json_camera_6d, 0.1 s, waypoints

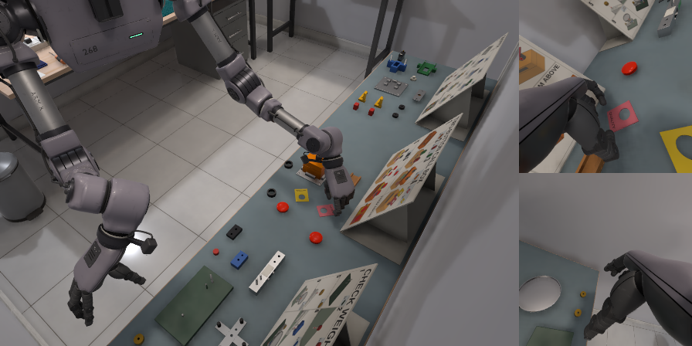R -295 253 705, 8 75 66, -76 47 -45, 96, tips 15 -12 123, 26 105 124, 5 106 125, -16 106 122, -40 102 103. L 239 108 1129, 7 71 70, -29 -66 70, 30, tips 15 -16 108, 24 -78 109, 5 -44 75, -11 -40 66, -27 -38 59. Base. Camera 1720, -2 -68 -73
{"right": {"position": [-0.295, 0.253, 0.705], "rotation": [0.646, 0.463, -0.607, -0.759, 0.475, -0.446], "gripper": 0.096, "thumb": [0.015, -0.012, 0.123], "index": [0.026, 0.105, 0.124], "middle": [0.005, 0.106, 0.125], "ring": [-0.016, 0.106, 0.122], "little": [-0.040, 0.102, 0.103]}, "left": {"position": [0.239, 0.108, 1.129], "rotation": [-0.956, 0.246, -0.159, -0.285, -0.658, 0.697], "gripper": 0.030, "thumb": [0.015, -0.016, 0.108], "index": [0.024, -0.078, 0.109], "middle": [0.005, -0.044, 0.075], "ring": [-0.011, -0.040, 0.066], "little": [-0.027, -0.038, 0.059]}, "base": [0.000, 0.000, 0.000]}

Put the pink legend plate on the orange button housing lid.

{"right": {"position": [-0.295, 0.253, 0.706], "rotation": [0.646, 0.463, -0.606, -0.759, 0.476, -0.445], "gripper": 0.096, "thumb": [0.015, -0.012, 0.123], "index": [0.026, 0.105, 0.124], "middle": [0.005, 0.106, 0.125], "ring": [-0.016, 0.106, 0.122], "little": [-0.040, 0.102, 0.103]}, "left": {"position": [0.239, 0.117, 1.139], "rotation": [-0.958, 0.226, -0.178, -0.287, -0.694, 0.661], "gripper": 0.030, "thumb": [0.015, -0.016, 0.108], "index": [0.024, -0.078, 0.109], "middle": [0.005, -0.044, 0.074], "ring": [-0.011, -0.040, 0.066], "little": [-0.027, -0.038, 0.059]}, "base": [0.000, 0.000, 0.000]}
